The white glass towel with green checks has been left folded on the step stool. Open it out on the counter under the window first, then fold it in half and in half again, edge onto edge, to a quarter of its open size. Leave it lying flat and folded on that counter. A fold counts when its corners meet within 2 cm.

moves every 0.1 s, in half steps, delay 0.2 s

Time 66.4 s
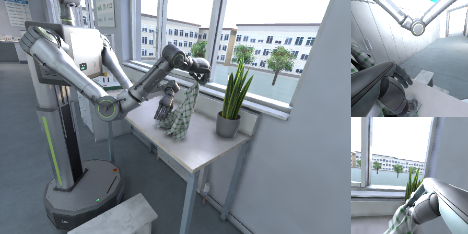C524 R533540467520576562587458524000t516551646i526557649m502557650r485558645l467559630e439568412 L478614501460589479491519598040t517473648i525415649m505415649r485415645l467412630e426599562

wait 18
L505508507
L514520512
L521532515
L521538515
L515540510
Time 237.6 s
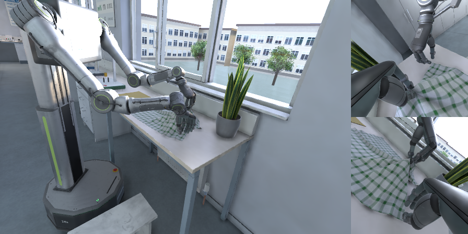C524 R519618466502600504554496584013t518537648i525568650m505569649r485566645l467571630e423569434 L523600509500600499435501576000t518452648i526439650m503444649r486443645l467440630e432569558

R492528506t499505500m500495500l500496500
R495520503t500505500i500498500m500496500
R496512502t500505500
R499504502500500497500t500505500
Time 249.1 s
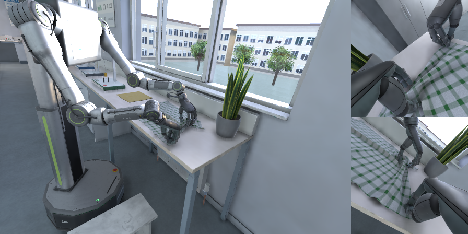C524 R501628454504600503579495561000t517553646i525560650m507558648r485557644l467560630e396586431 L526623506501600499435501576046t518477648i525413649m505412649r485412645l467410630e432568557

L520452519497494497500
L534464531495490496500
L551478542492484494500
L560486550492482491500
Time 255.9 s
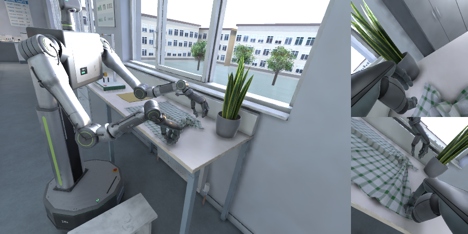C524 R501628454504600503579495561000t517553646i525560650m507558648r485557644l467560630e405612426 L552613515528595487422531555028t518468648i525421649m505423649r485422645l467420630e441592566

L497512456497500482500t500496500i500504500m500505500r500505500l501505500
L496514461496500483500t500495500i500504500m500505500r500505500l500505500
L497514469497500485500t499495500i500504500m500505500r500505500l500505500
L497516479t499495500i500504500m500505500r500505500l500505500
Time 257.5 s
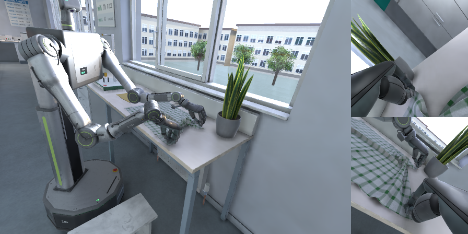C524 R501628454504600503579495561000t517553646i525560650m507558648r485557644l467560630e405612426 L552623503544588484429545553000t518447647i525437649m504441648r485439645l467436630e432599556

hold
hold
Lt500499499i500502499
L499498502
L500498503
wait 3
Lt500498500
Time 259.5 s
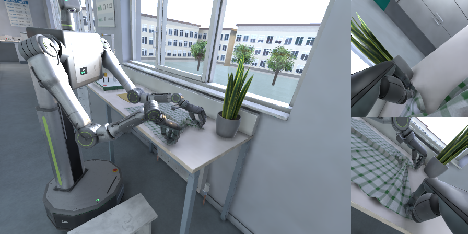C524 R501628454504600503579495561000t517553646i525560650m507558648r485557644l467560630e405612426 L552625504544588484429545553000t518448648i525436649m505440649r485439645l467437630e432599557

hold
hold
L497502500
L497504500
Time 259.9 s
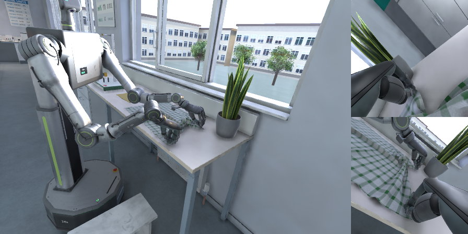C524 R501628454504600503579495561000t517553646i525560650m507558648r485557644l467560630e405612426 L552625504544588484429545553000t518444646i527436650m506442649r485443645l467440630e432599557

hold
hold
hold
L499498502
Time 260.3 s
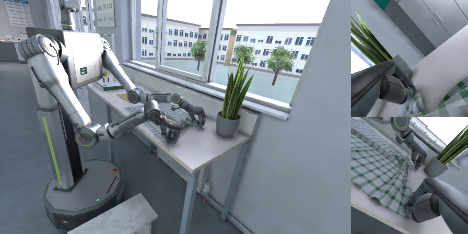C524 R501628454504600503579495561000t517553646i525560650m507558648r485557644l467560630e405612426 L552626504544588484429545553000t518444646i527436650m506442649r485443645l467440630e432599557

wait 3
L497500500
L497502500
hold
L499500502
hold
hold
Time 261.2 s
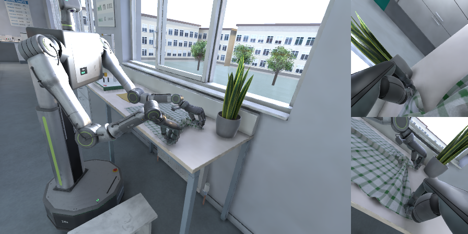C524 R501628454504600503579495561000t517553646i525560650m507558648r485557644l467560630e405612426 L552627504544588484429545553000t518444646i527436650m506442649r485443645l467440630e432599557

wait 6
L497500500
L497504500
hold
hold
hold
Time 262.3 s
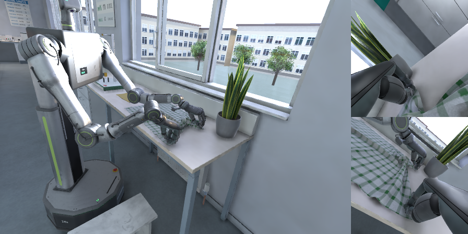C524 R501628454504600503579495561000t517553646i525560650m507558648r485557644l467560630e405612426 L552627504544588484429545553000t518444646i527436650m506442649r485443645l467440630e432599557

L499500502
L499502502
hold
hold
hold
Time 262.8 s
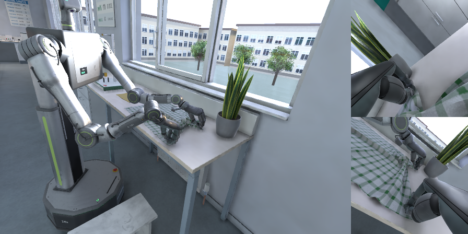C524 R501628454504600503579495561000t517553646i525560650m507558648r485557644l467560630e405612426 L552628504544588484429545553000t518444646i527436650m506442649r485443645l467440630e432599557

hold
hold
hold
hold
L497500500
L499502502
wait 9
L502502504499498502500
L508502509
L519502518497496503500
L528502526496494502500
L536502532496494502500
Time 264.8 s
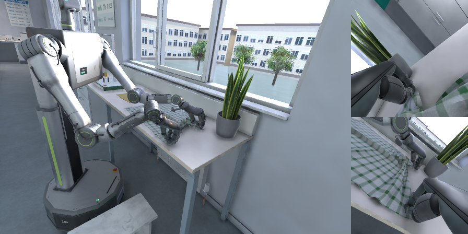C524 R500628453504600503579495561000t517553646i525560650m507558648r485557644l467560630e405612426 L553628504544588484428545553000t519443645i527436650m506442649r485443645l467440630e432599557

L539502535495492503500
L542500537495492503500
L542502537495492503500
L542502537495492503500
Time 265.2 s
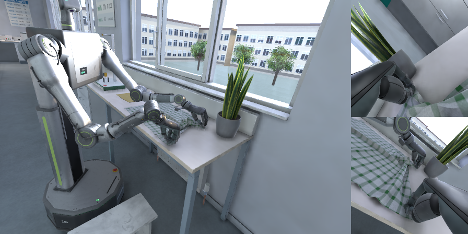C524 R500628453504600503579495561000t517553646i525560650m507558648r485557644l467560630e405612426 L559628509543588483426546549000t519443646i527436650m506442649r485443645l467440630e437595560

L540502536495492503500
L539502538495492503500
L539502538495492503500
L537502536495492503500
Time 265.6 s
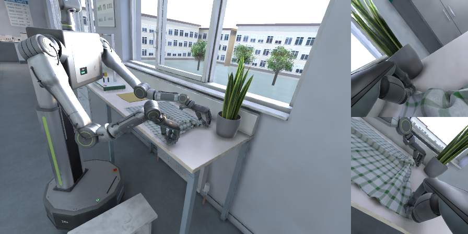C524 R500628453504600503579495561000t517553646i525560650m507558648r485557644l467560630e405612426 L566628514542589482423546544000t519443646i527436650m506442649r485443645l467440630e443589563

L534502534497492503500
L527502527497494503500
L517502520
L507502514
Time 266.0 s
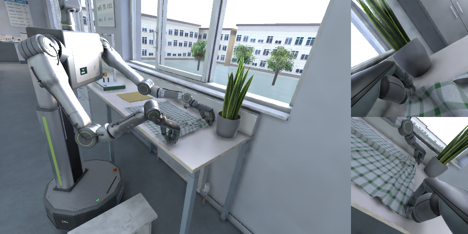C524 R500628454504600503579495561000t517553646i525560650m507558648r485557644l467560630e405612426 L573628520542589481420546539000t519443646i527436650m506442649r485443645l467440630e450582565

hold
L496502505
hold
hold
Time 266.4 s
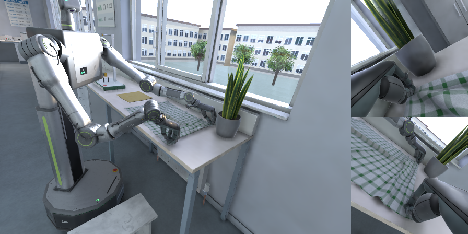C524 R500628454504600503579495561000t517553646i525560650m507558648r485557644l467560630e405612426 L576628522541589481419545538000t519443646i527436650m506442648r485443645l467440630e453577565

hold
R497500500t506534482r500501500
R497496500t504521489i499487494m499498497r500507501l499506501
R497486500t502495499i500508500m499515501r500517501l498517501
R499478502t501474502i501521500m499528503r500521501l500526500
R502476504t500471503i500521500m499523502r500523500l501518500
R505480507499498502500t500478503i500518500m499514500r500514499l501509499
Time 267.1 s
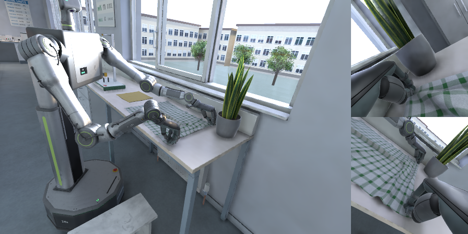C524 R500627453504600503579495561000t517553645i526562650m506561648r485564645l466566631e405611425 L576628523541589481419545538000t519443646i527436650m506442648r485443645l467440630e453577565

R508486509499496502500t500492500l501505499
R510492513497494503500m500502499
R510496513
R510500513497496503500i500501500
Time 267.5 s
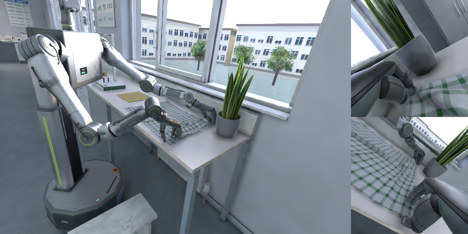C524 R501624454503600503578496562040t518526648i525584649m505585650r485586644l467585630e407610425 L576628523541589481419545538000t519443646i527436650m506442648r485443645l467440630e453577565

R509500511
R506500508497496500500
hold
R500502503
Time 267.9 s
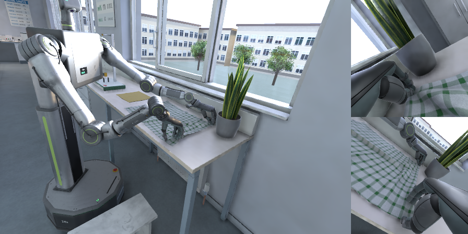C524 R503624456501600502577498564042t518526648i525586649m505586649r485586644l467588630e410608428 L576628523541589481419545538000t519443646i527436650m506442648r485443645l467440630e453577565

R499502502
hold
hold
hold
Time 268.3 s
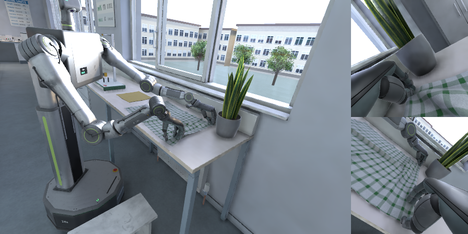C524 R504624457501600501576498565042t518526648i525586649m505586649r485586644l467588630e411608428 L576628523541589481419545538000t519443646i527436650m506442648r485443645l467440630e453577565

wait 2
R506502499
R513506497
R517508496
R517508496
hold
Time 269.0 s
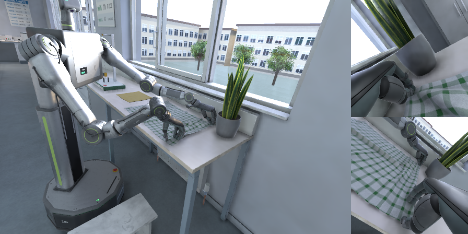C524 R504625456501600501576498565042t518526648i525586649m505586649r485586644l467588630e411608428 L576628523541589481419545538000t519443646i527436650m506442649r485443645l467440630e453577565

R506500499500500500500
R500498500
hold
hold
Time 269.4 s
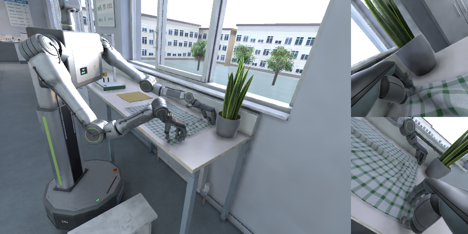C524 R507626456501600501576499565042t518526648i525586649m505586649r485586644l467588630e413607428 L576628523541589481419545538000t519443646i527436650m506442648r485443645l467440630e453577565

hold
R499502502
R499504502
R499504502
R499502502
hold
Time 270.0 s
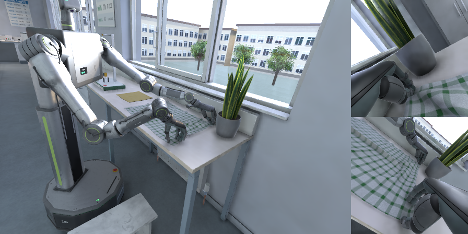C524 R507627456501600501576499565042t518526648i525586649m505586649r485586644l467588630e412607428 L576628523541589481419545538000t519443646i527436650m506442648r485443645l467440630e453577565

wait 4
R500498503
hold
hold
hold
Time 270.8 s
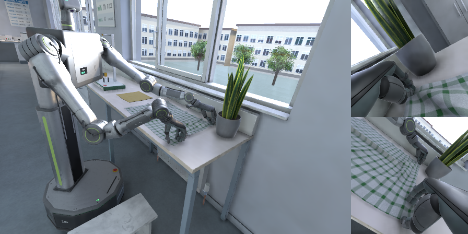C524 R507627456501600501576499565042t518526648i525586649m505586649r485586644l467588630e412607428 L576628523541589481419545538000t519443646i527436650m506442648r485443645l467440630e453577565

R499502502
R499504502
hold
hold
R497502500
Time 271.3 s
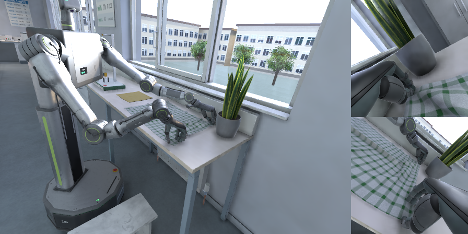C524 R507628456501600501576499565042t518526648i525586649m505586649r485586644l467588630e412607428 L576628523541589481419545538000t519443646i527436650m506442648r485443645l467440630e453577565

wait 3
R500504500
hold
hold
R497506500i499500500m500501501
hold
hold
Rt500503501i500496500m500497501r500497500l500496500
Rt500504500i501495500m500496500r500496500l500495500
Rt500505500i501494500m500495500r500496500l500495500
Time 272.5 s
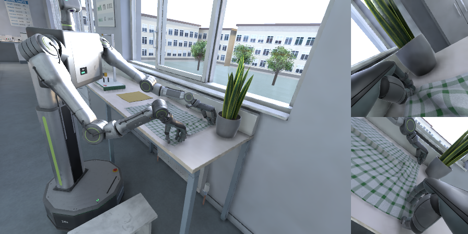C524 R507628456502600501576498565042t518526648i524586649m505585649r485586644l467588630e412607428 L576628523541589481419545538000t519443646i527436650m506442649r485443645l467440630e453577565

Rt500506500i500494500m500495500r500496500l500495500
Ri500494500m500495500r500496500l500495500
Rt500506500i500494500m500495501r500496500l500495500
Rt500508499i500494500m500495500r500496500l500495500
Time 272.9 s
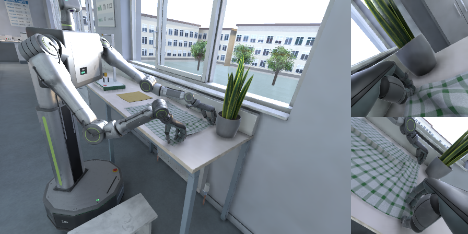C524 R507628456501600501576499565034t518527649i525579649m505580649r485581644l467582630e412607428 L576628523541589481419545538000t519443646i527436650m506442649r485443645l467440630e453577565

Rt500509499i500494500m500495500r500496500l500495500
Ri500493500m500495500r500496500l500495500
Rt500505500i500493499m500495500r500496500l500495500
Rt500504500i500493499m500495500r500496500l500495500
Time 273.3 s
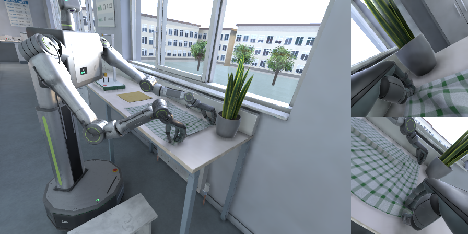C524 R507628456501600501576498565020t518535648i525572650m505574649r485576644l467575630e412607428 L576628523541589481419545538000t519443646i527436650m506442649r485443645l467440630e453577565

R497506497t500505500i500493499m500495500r500496500l500495500
Rt500505500i500494500m500495500r500496500l500495500
Rt500506500i500495500m500499500r500496500l501495500
Rt500506500i500495500m500501500r500496500l501495500
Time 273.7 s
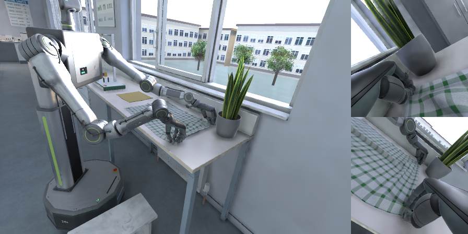C524 R507628456502600501576498565010t518539648i525565649m505569649r485571644l467569630e412607428 L576628523541589481419545538000t519443646i527436650m506442649r485443645l467440630e453577565

Rt500506500i500494499r500495500l500495500
Rt500507500r500495500l500495500
Rt500508499r500495500l500496500
Rt500511497i499494498m500497499r500494500l500498500
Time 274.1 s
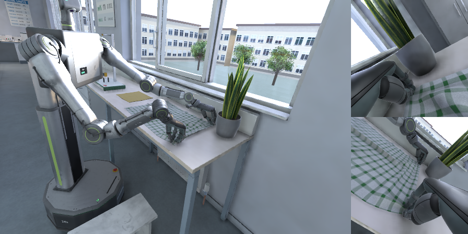C524 R507628456502600501576498565004t518543649i526561650m505570649r485565645l467563630e412607428 L576628523541589481419545538000t519443646i527436650m506442649r485443645l467440630e453577565

Rt502526490i498485494m500492497r500494500
Rt504540481i497477490m500489496
Rt505544478i496474488m501490496
Rt506542478
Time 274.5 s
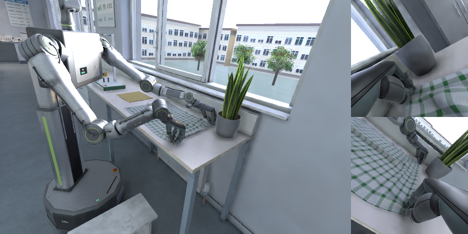C524 R507628456501600501576499565000t518546649i526561650m505565648r485559645l467560630e412607428 L576628523541589481419545538000t519443646i527436650m506442649r485443645l467440630e453577565

Rm501491496
hold
hold
hold
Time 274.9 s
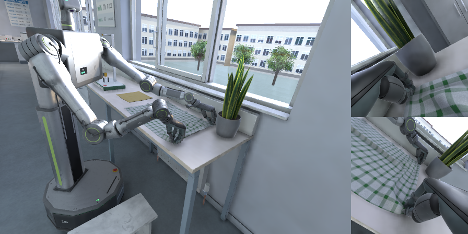C524 R507628456501600501576499565000t515549648i526560649m505565648r485557645l467560630e412607428 L576628523541589481419545538000t519443646i527436650m506442649r485443645l467440630e453577565

hold
R497498500
R498490499
R498474499
R500460497
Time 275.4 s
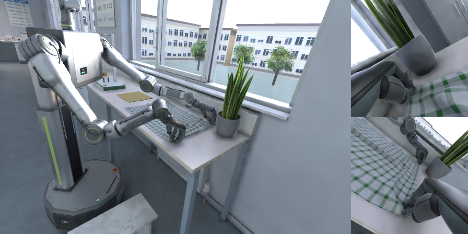C524 R507628456501600501576498565000t515549648i526559649m505565648r485557645l467560630e412607428 L576628523541589481419545538000t519443646i527436650m506442649r485443645l467440630e453577565

R500450497
R500452497
R500460500
R500470500
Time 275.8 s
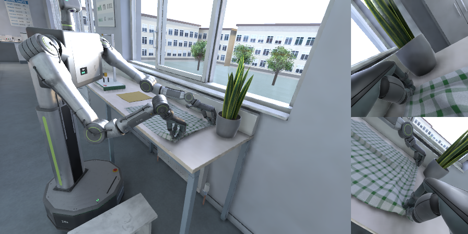C524 R507621455501600501576498565000t514551647i526559649m505566649r485557645l467560630e414605427 L576628523541589481419545538000t519443646i527436650m506442648r485443645l467440630e453577565

R499482502
hold
hold
hold
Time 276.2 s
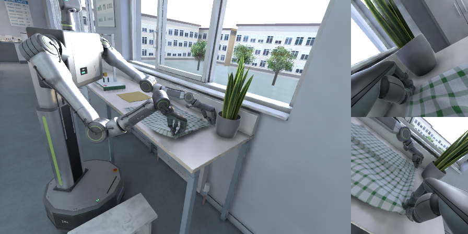C524 R508616455501600501576498565000t514551647i526559649m505566649r485557645l467560630e417603426 L576628523541589481419545538000t519443646i527436650m506442648r485443645l467440630e453577565

R500492500
R502486501
R505472504
R506462508
R509452511
